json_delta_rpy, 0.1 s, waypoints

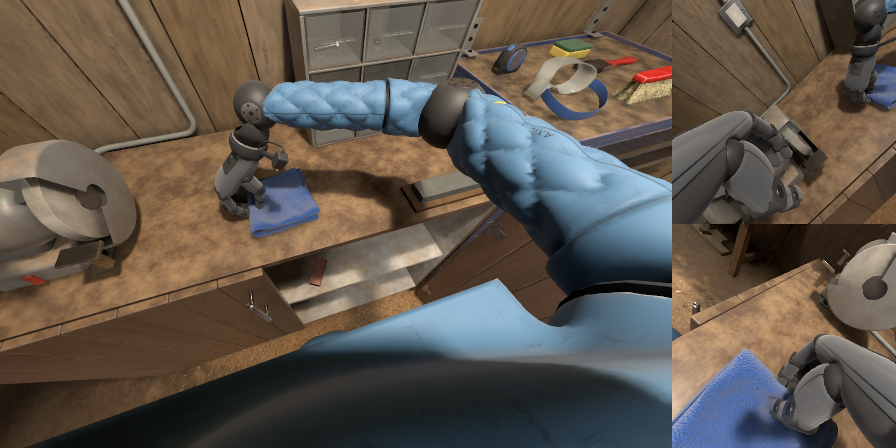R 496 67 874, 2 -14 -99, -12 98 -14, 12, tips 17 33 123, 25 61 124, 6 63 124, -14 59 121. L 346 347 1135, -7 1 -100, -99 15 7, 34, tips 16 -22 123, 26 -72 125, 6 -72 124, -15 -73 121. Camera 146 -20 1284, 51 -17 -84, -31 -95 0

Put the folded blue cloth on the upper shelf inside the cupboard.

{"right": {"position": {"x": -5.2, "y": -23.9, "z": 54.0}, "rotation": {"roll": -0.2, "pitch": 0.2, "yaw": 0.1}, "grip": 0.00, "thumb": {"thumb_x": 1.0, "thumb_y": 8.9, "thumb_z": -2.9}, "index": {"index_x": 0.0, "index_y": -3.8, "index_z": -0.9}, "middle": {"middle_x": 0.0, "middle_y": -2.6, "middle_z": -0.9}, "ring": {"ring_x": -0.1, "ring_y": -0.5, "ring_z": -0.1}}, "left": {"position": {"x": 0.1, "y": -0.5, "z": 0.6}, "rotation": {"roll": 0.2, "pitch": -0.2, "yaw": 0.0}, "thumb": {"thumb_x": 0.1, "thumb_y": 0.2, "thumb_z": 0.0}, "index": {"index_x": 0.5, "index_y": 0.0, "index_z": 0.0}, "ring": {"ring_x": -0.5, "ring_y": -0.3, "ring_z": 0.0}}}
